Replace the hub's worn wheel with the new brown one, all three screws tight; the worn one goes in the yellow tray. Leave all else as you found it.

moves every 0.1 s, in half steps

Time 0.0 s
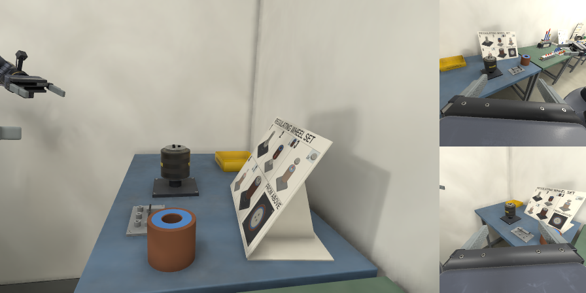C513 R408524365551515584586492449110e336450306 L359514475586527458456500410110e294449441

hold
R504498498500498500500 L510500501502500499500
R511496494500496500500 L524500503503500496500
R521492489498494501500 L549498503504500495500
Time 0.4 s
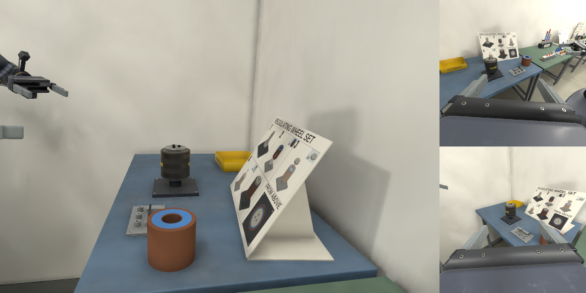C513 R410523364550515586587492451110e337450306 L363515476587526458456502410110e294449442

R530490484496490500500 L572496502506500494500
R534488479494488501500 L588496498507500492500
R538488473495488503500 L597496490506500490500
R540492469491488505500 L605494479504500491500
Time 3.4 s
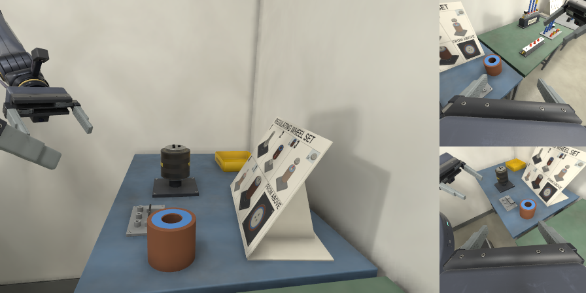C513 R441524328524558578595500470110e358455301 L421528385567554449439500421110e330450452

hold
L498498501
hold
B501501500
B505507499
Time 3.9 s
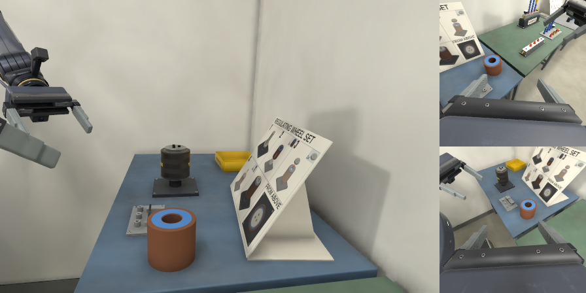C513 R440523328524558578595500470110e358455301 L421528385567554449439500421110e330450452

B512516498
B521527497
B528536496
B533542495
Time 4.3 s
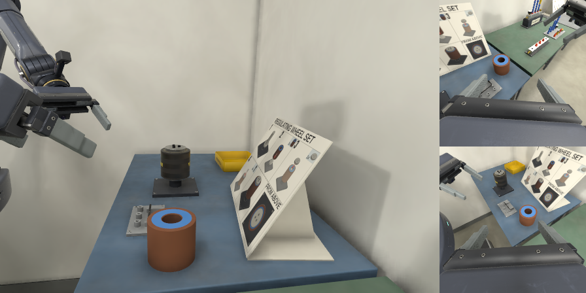C513 R446523340525558578595500469110e363455313 L427528397566554448438500421110e337450465

B536546494
B537548494
B536546495
B533542495
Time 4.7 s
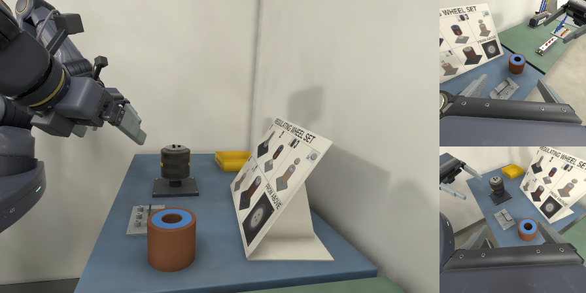C513 R458523364526558577595500467110e374455336 L440528421565554447437500423110e350450487

B527535496
B520526497
B512516498
hold
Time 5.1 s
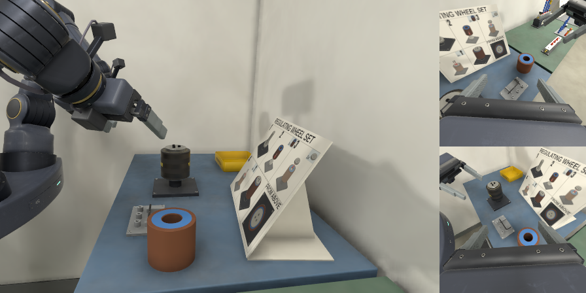C513 R463523373527558577594500467110e379455349 L445528431565554446436500423110e357450500

hold
hold
R500500500
hold
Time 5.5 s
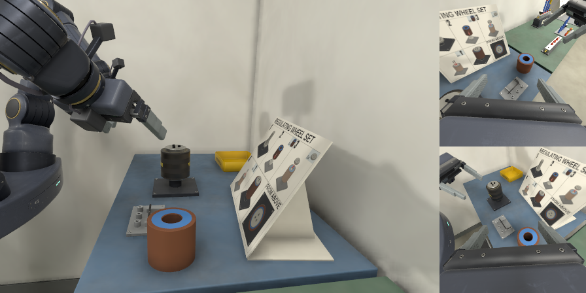C513 R463523373527558577594500467110e379455349 L445528430565554447436500423110e357450501

hold
hold
L497512495509502500460
L498528488519506501460
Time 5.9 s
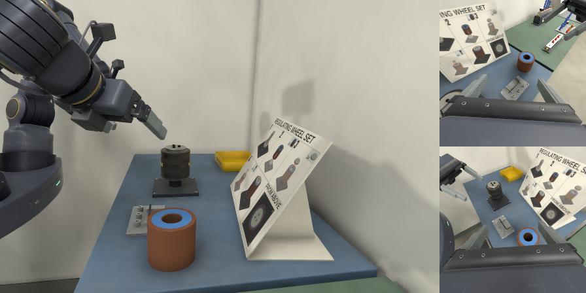C513 R463523373527558577594500467110e380455349 L445530430564557448435504424109e358450499

L498550476533512502460
L499570469548516504460
L498580462554518503460
L498582462555518504460
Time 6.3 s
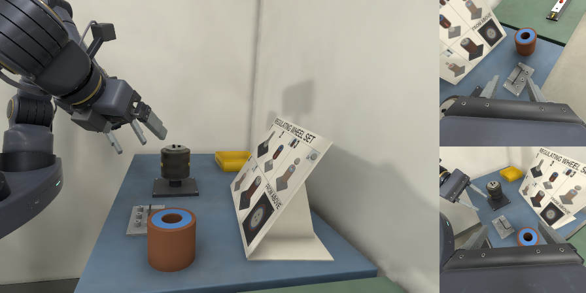C513 R463523373527558577594500467110e379455349 L446544423557572461427524436059e366449482

L500580466555516504460
L504582470556518503468e547530395
L510582476554518503500
L515584485554518503500
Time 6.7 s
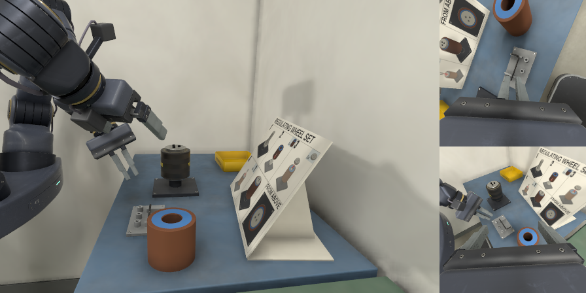C513 R463523373527558577594500467110e379455349 L448564416551586491418545464012e377456461

L523580497549518503500
L527570504540514503500
L522552504524508503500
L515532503509504500500
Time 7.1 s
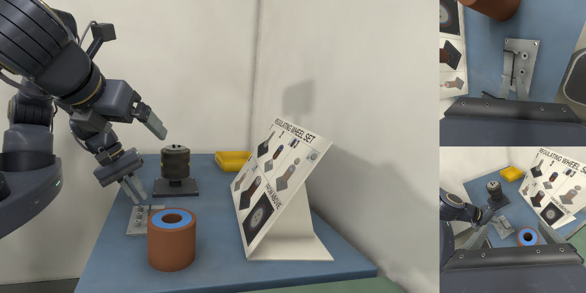C513 R463523373527558577594500467110e379455349 L453578416549587509415550483012e387467447

L506512503
L499502503500500500500
hold
L498498501
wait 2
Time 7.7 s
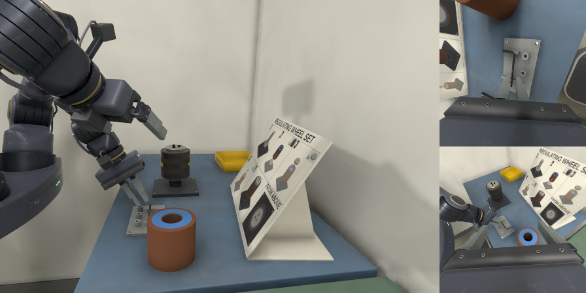C513 R463523373527558577594500467110e379455349 L454579416549587509415550484012e388469446

L501504502
L506512503e502510487
L512520505e508516485
L515524506e514520488
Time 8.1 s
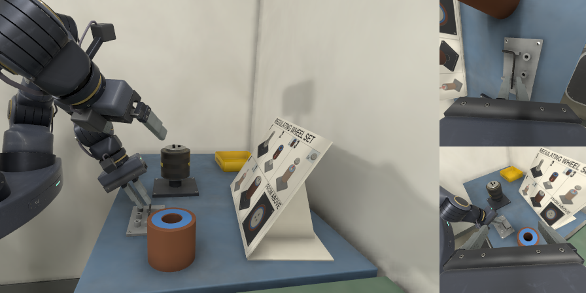C513 R463523373527558577594500467110e379455349 L455581416549587509415550484012e389471444

L513522507e515518490
L509516504e511514492
L504510503e507510496
L501504502e504506498
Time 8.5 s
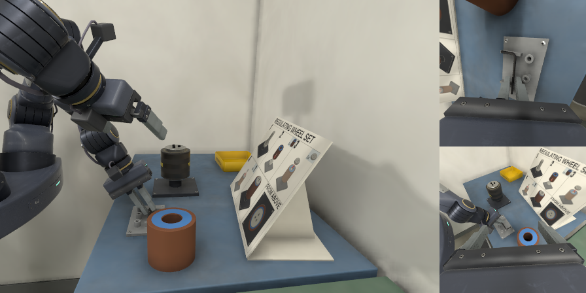C513 R463523373527558577594500467110e379455349 L458586417549587509415550484012e391474442

Le502502499
hold
L496500502500500500488
hold
L498498501
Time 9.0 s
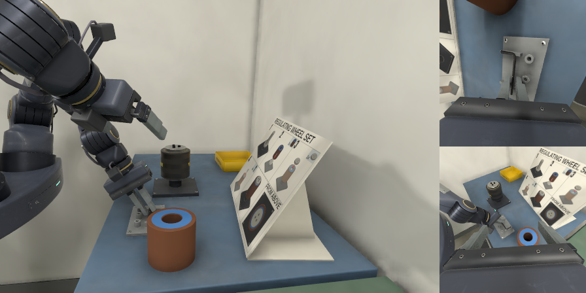C513 R463523373527558577594500467110e379455349 L458587417549587509415550484012e391474442

hold
hold
hold
hold
hold
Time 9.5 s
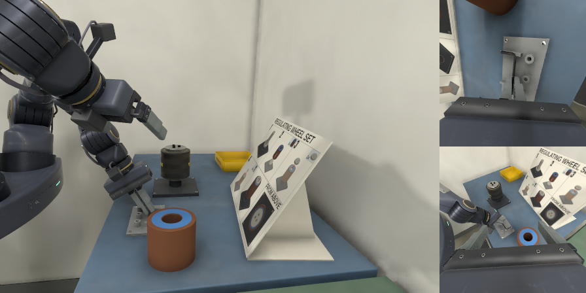C513 R463523373527558577594500467110e379455349 L458586417549587509415550484004e391474442

R495496512493490499460 L498488501
R494492522485478497460 L498472501497500499500
R490488535472464495460 L498452501489500497500
R486486546464454492500 L497438499478502496500
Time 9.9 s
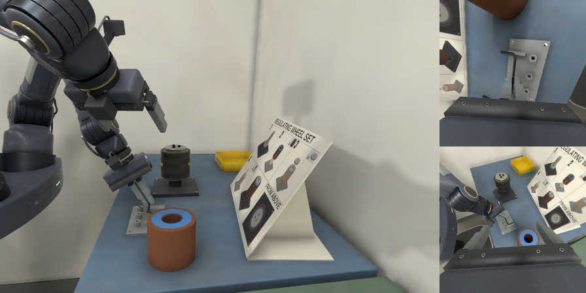C513 R461522378514568572599494487096e380455350 L458579417550586504415550482004e390470446

R486486549459450492460 L497436499464502497500
R488484550458448493460 L498440501452504496500
R490482549458446493460 L496442505446504493500
R490482544459446492460 L494444510444504494500
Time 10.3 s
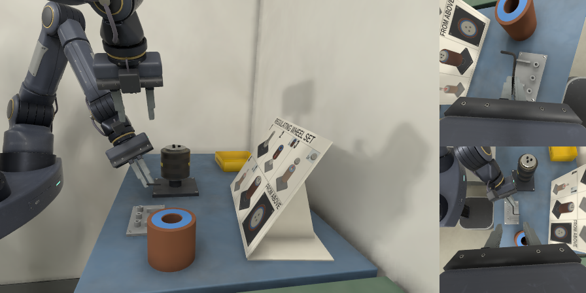C513 R460519388495585552597490524046e385455354 L458568417553582477416545469004e385461461

R489482542459446492473 L493446513444504494500
R491482546461446491500 L493448520446504493500
R493478554467446490500 L492448523446504493500e501492570
R494474565474442487500 L493446524444504494500
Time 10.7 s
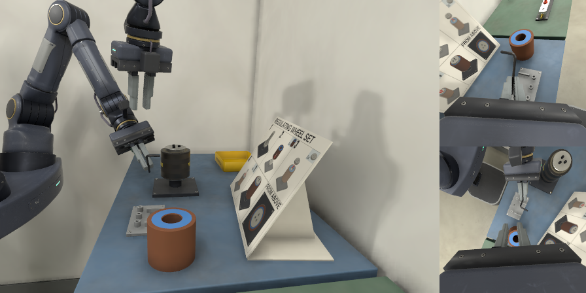C513 R458514399487597518574498568019e392455360 L457555421556559442417531453004e382457475

R495474578483438486500 L493446524444504494500
R492478586490436485500 L491446525446506493500
R491488592494434485500 L489442526444504494500
R488498591494436485500 L489442526444504494500
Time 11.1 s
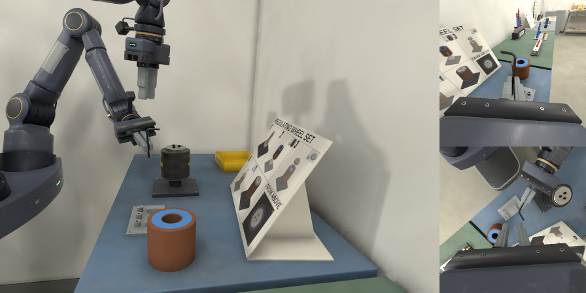C513 R457511418492600505533498594019e397456368 L455543427556528422417514446004e385459490

R489510584495440487500 L492446527446504493500
R489518576495444487500 L492452527451504494500
R492516552497462490500 L493468517469504497500
R493508529500478496500 L496482505485502497500
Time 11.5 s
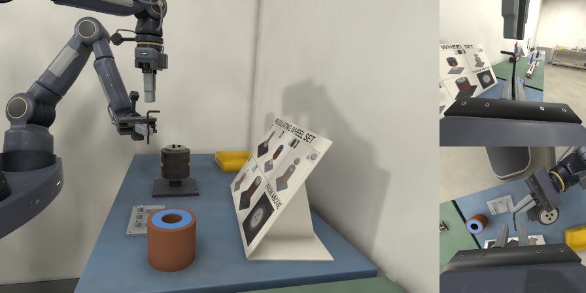C513 R455514433500600500498500600019e400456376 L454534432554502416416501446004e389463498

R494504510499490498500 L497492499493500499500
L499498498497500499500
hold
hold
hold
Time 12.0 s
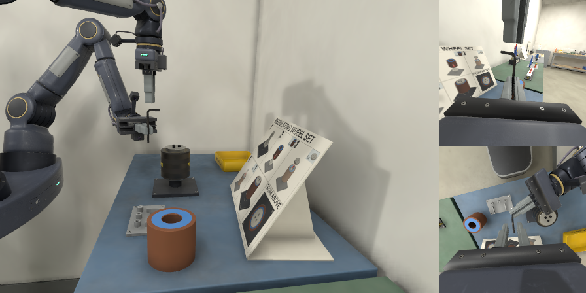C513 R455514433500600500495500600019e401457376 L454533432554500416416500446004e390464498

hold
hold
R499498498
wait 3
R497512499
R497524499
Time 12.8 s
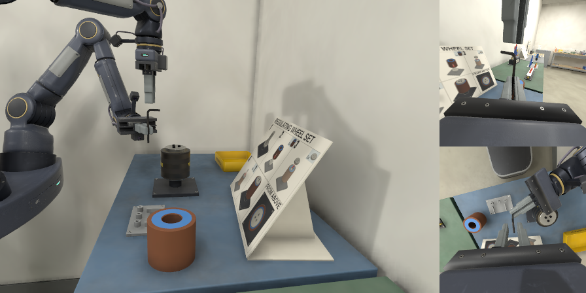C513 R455515433500600500495500600019e401457376 L454533432554500416416500446004e390464498

R499540498
R499552498
R499552498
R497542499
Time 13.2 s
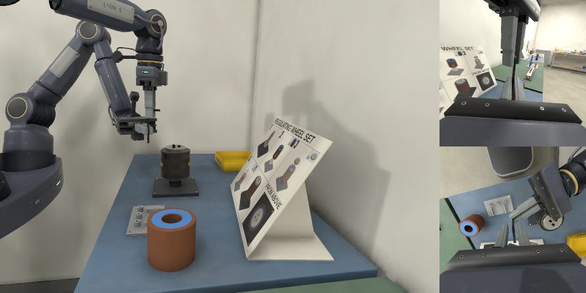C513 R455524433500600500495500600019e402457376 L454533432554500416416500446004e390464498

R498526501
R498514501
R497504499
hold
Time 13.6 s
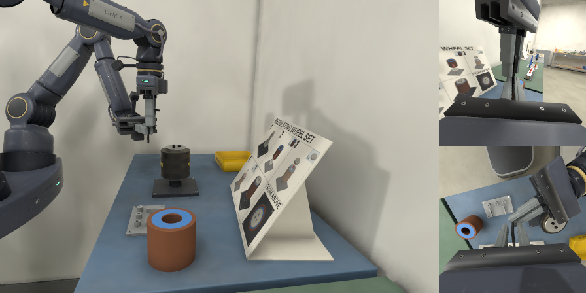C513 R455530433500600500495500600019e403458376 L454533432554500416416500446004e390464498

hold
R498500501500500500482
hold
hold
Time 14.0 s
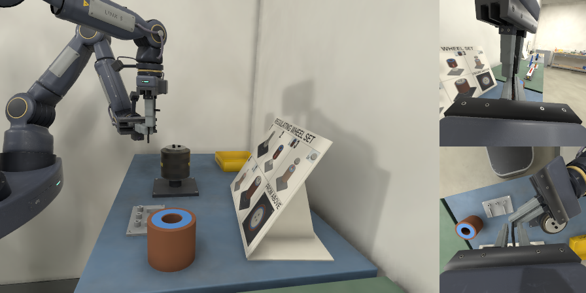C513 R455530433500600500495500600013e403458376 L454533432554500416416500446004e390464498

R497498499
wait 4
L498498501500500500516
hold
hold
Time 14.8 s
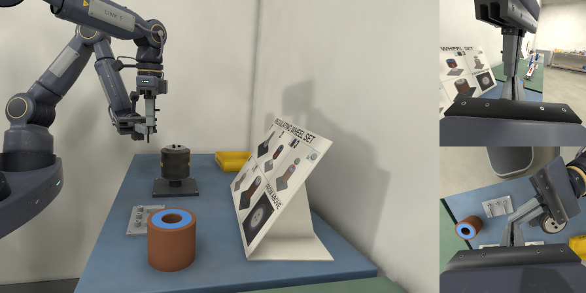C513 R455530433500600500495500600005e403458376 L454533432554500416416500446004e390464498

hold
hold
hold
L494500506
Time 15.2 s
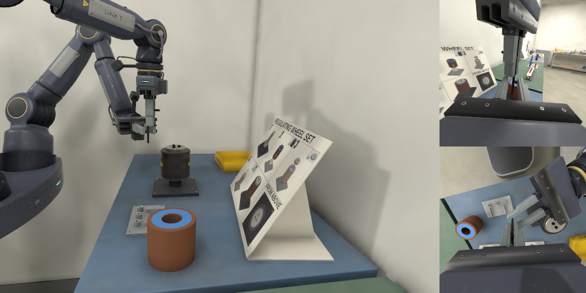C513 R455530433500600500495500600005e403458376 L454533432554500416416500446020e390464498

L487500514
L475500534
R497496499 L462500559503500501500
R498486505500504500500 L455500586508496507540
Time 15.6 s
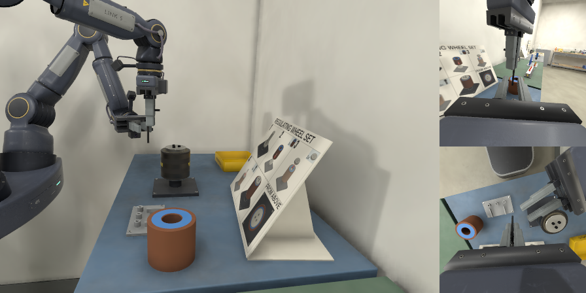C513 R455530433500600500496500600005e403458376 L448534443555502416416500445020e386462502

R500472512500512500500 L458502603519492515540e418464529
R502468524500530500500 L466504609527490520540e404460520
R503474539500556500500 L476506615531490524540e401466515
R506486549500574500500 L484508620532488526540
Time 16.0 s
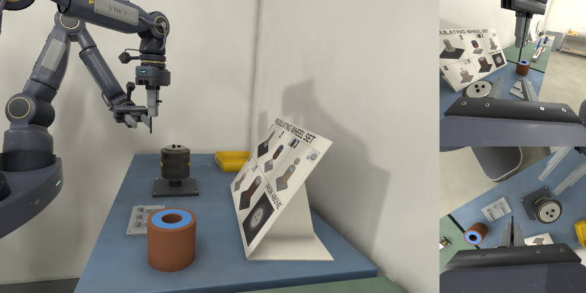C513 R456524438499600500519500598005e403458381 L442535463558523422420499440039e367454508

R506496553500582500500 L485506624532486526540
R506502553501584497500 L484504618532488526535
R505506556501586497500e512514551 L486504617531488524500
R506506553500582500500 L486504596525490521500
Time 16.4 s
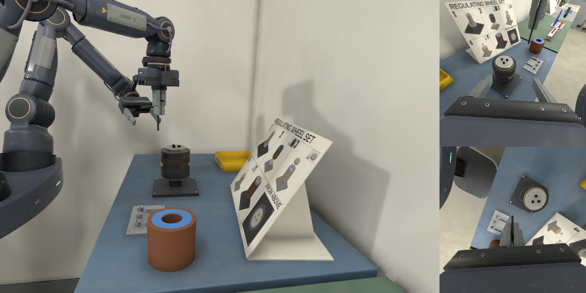C513 R457525452500600500579500562005e405460392 L438536492558553437427499432088e352452509

R510510552500584500500 L490502574520492516500
R513510552502584499500 L494500544515494510500
R513512550502584499500 L497500520
R514514547500582500500
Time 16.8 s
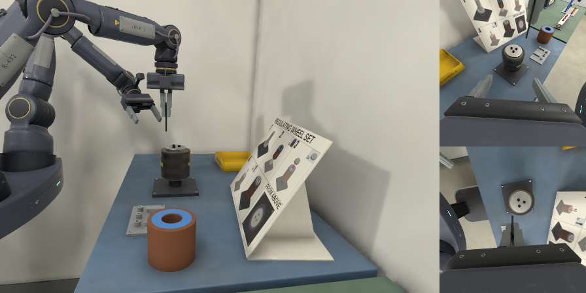C513 R460527464499600500600501502005e407465405 L437537501556561444429500429088e348451509

R517518548499578498500
R514514538501556497500
R509510525502530499500
R504504511502512499500
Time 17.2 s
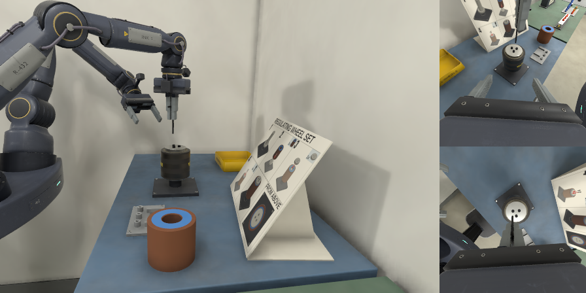C513 R463531472500600500595500467005e409471414 L437537501556561444429500429088e349451509

R501502502
hold
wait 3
R500498496 L498498496
hold
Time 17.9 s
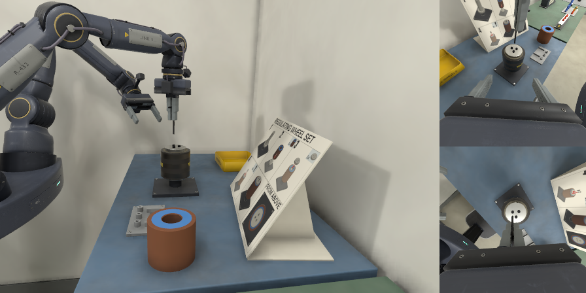C513 R464531472500600500594500467005e409471415 L437537501556561444429500429088e349451509

hold
hold
R498506496
R499516498500502500500
R499528498
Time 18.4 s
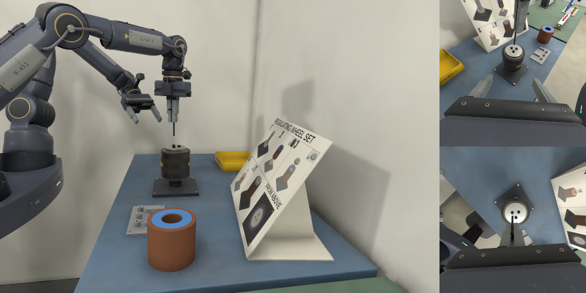C513 R464533472500600500594500466005e409471415 L437537501556561444429500429088e348451509

R497536499500504500500
R497530499
R499520498
R499516498
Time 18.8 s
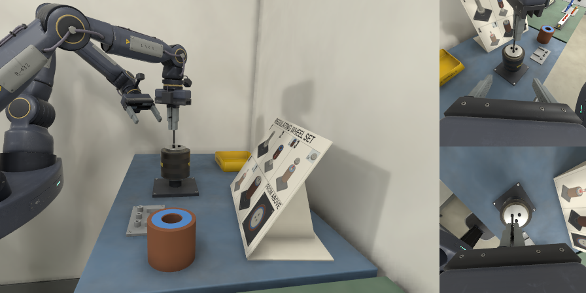C513 R464539472500600500594500465005e410472415 L437537501556561444429500429088e348451509

R496516497
R496510497
R499504498500492500500
R503504496500452500500 L501498497
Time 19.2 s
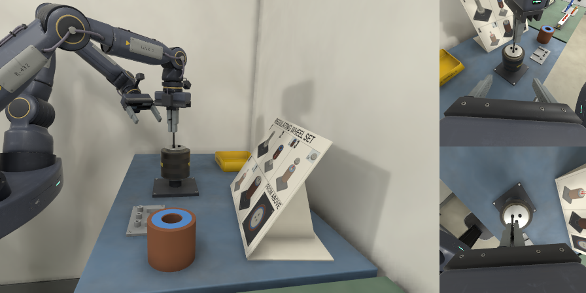C513 R464541472500600500596500472005e410472415 L437537501556561444429500429088e349451509

R505504497500408500500
R505504497500388500500e525514484
R504504500500382500500
R504504500500380500500
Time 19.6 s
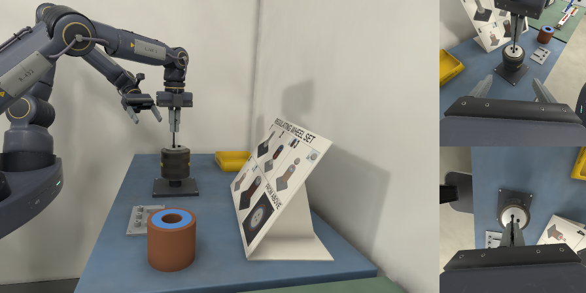C513 R465541472500600500586500551005e414474413 L437537501556561444429500429088e349451509

R503504501500384500500
R501504502500382500500
R499504503500382500500
R499504503498384501500
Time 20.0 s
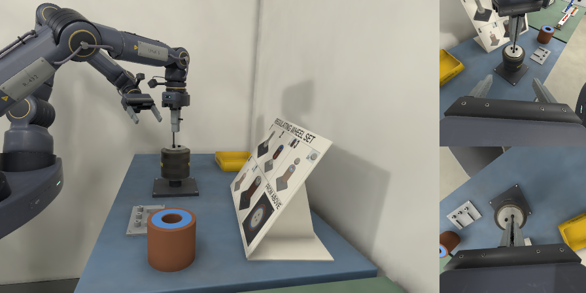C513 R466541473501600500516499599005e417477411 L437537501556561444429500429088e349451509

R497504504498384501500
R496504502498380501500
R494504501501382502500e520518491
R494504501500382500500
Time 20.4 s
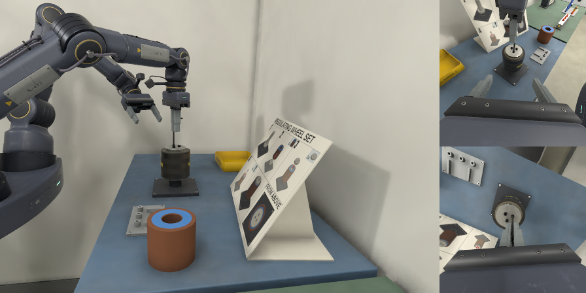C513 R466541475500600500441500581005e421480410 L437537501556561444429500429088e349451509

R493504499498384501500 L498498496
R492504498498380501500
R492504498498384501500
R493504495498382501500
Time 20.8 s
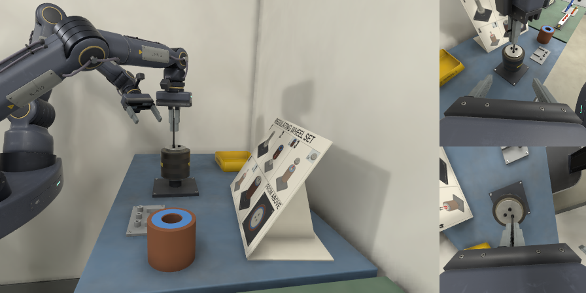C513 R464541475500600500400500497005e423482409 L437537501556561444429500429088e348451509

R492504493500384500500
R493504492500382500500e516512484
R493504492498382501500e517516486
R495504491498380501500e514514488
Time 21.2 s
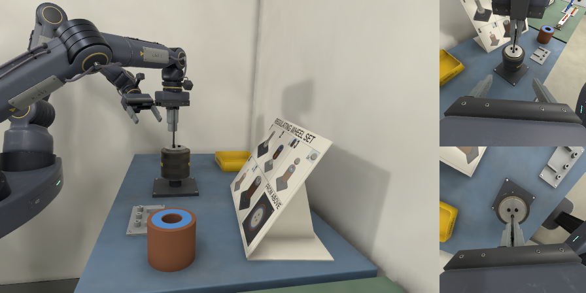C513 R463541475500600500440500420005e425484406 L437537501556561444429500429088e349451509

R496504489500384500500e513512486
R499504489500384500500
R499504489500386500500
R501504490500384500500
